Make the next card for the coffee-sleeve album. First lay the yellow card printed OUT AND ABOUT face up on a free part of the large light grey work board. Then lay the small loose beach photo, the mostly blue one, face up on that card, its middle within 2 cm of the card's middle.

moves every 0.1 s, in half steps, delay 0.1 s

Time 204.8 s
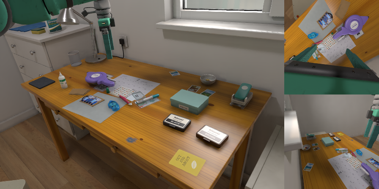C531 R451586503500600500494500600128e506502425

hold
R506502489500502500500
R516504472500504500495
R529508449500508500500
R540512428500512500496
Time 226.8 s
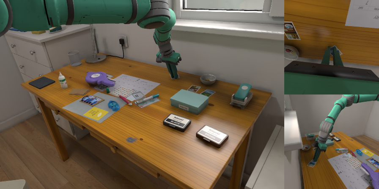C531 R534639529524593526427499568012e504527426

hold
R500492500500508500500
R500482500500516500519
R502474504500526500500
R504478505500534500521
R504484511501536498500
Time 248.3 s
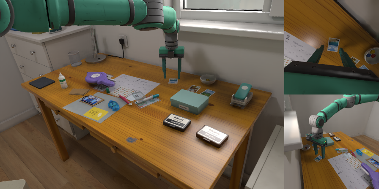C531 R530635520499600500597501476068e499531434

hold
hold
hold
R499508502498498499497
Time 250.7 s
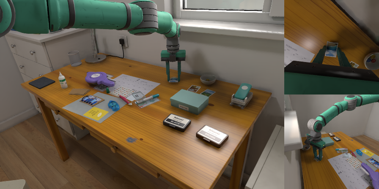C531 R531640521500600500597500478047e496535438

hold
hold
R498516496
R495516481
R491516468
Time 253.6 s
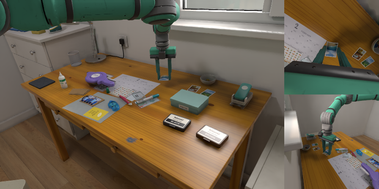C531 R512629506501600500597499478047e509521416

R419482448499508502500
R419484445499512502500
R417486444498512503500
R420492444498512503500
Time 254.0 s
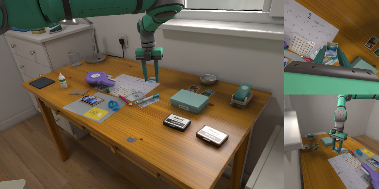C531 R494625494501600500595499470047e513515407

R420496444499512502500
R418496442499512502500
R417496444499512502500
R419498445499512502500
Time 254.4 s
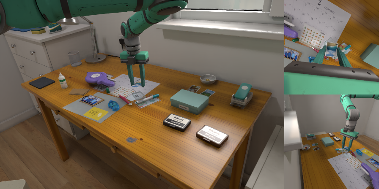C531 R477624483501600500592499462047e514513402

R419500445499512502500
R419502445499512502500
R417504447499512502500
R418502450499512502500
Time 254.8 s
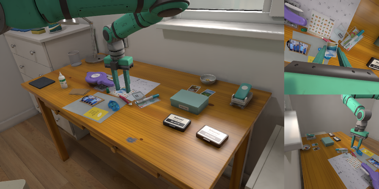C531 R459625471500600500588500453047e514515401

R416498451500512500500
R416500448500512500500
R419504448499512502500
R428516453
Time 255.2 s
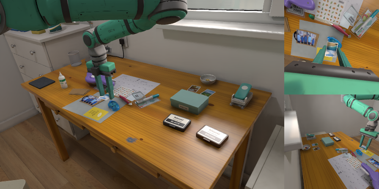C531 R441625460500600500584500445047e513522403

R439526461e487540527
R461532475
R482530491
R495518496
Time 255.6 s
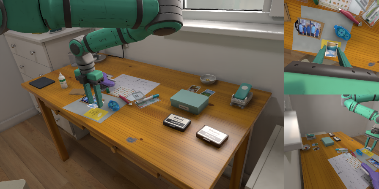C531 R432631455500600500583500445047e511530407

R498506499
hold
hold
R498516499
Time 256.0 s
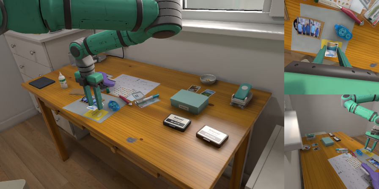C531 R431632455500600500583500445047e511530407

R496532499
R496534499
R497528500500500500512
R498516499
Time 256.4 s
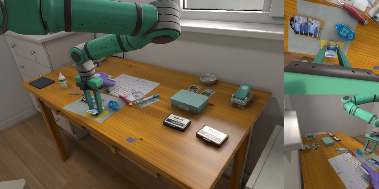C531 R430639455500600499583500445049e510535407

hold
hold
hold
hold
R501480498
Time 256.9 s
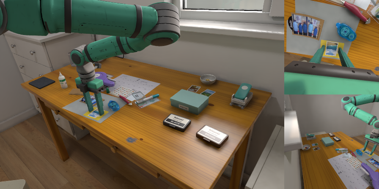C531 R430639455500600500583500445059e509536407

R501460498e506470505
R501452498
R498456499
R498472499
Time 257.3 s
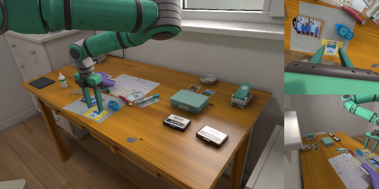C531 R431631454500600500583500445059e511529407

R500492500
hold
hold
R500482500
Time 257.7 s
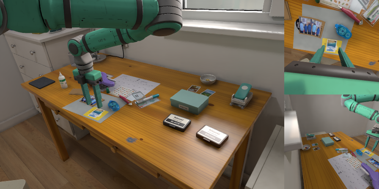C531 R430629454500600500583500445059e511529407

R500460500
R500438500
R500424500
R498432499
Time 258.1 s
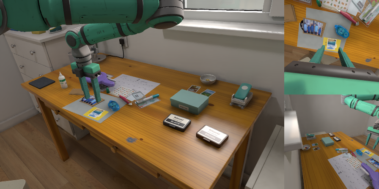C531 R430617454500600500583500445059e512521407

R500450500e502458504
R502474501
hold
hold
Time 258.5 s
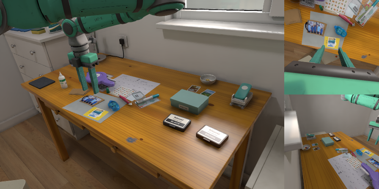C531 R430610454500600500583500445059e513515407

hold
hold
hold
hold
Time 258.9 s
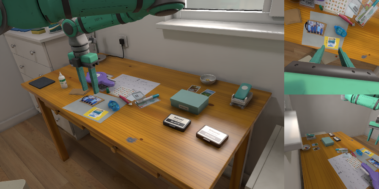C531 R430610454500600500583500445059e513515407

hold
hold
hold
hold
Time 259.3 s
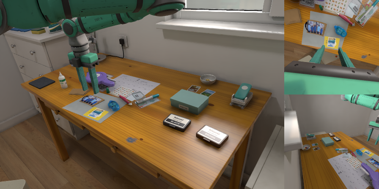C531 R430610454500600500583500445059e513515407

done
